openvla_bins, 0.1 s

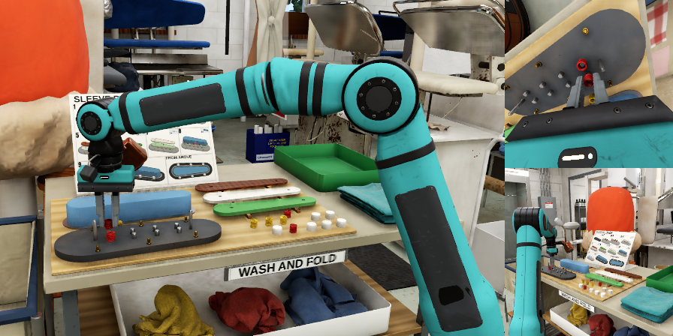R -313 114 1057, -4 96 29, -99 -1 -12, 17. Base. Camera 490, 4 -96 -29

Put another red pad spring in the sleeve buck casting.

127 129 127 128 128 128 21 128 128 128
